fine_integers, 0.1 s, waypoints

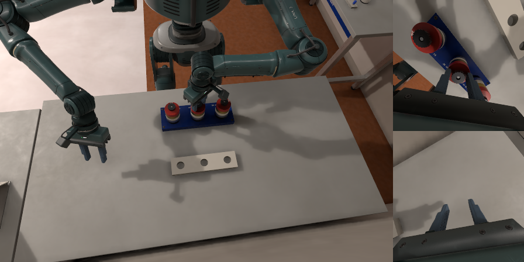R 497 -370 99, 49 -12 -87, -26 -97 -2, 46. L 341 2 120, 0 -1 -100, 61 -80 0, 36. Base. Camera 729 -79 787, -39 8 -92, 13 99 3
49749,-37025,9859,29593,-3951,7942,4605,34095,202,12015,29717,10016,-41,3642,0,0,0

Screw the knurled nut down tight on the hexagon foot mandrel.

49675,-36979,9943,29594,-3951,7941,4605,34113,248,12003,29784,9795,-42,2242,42,20,0
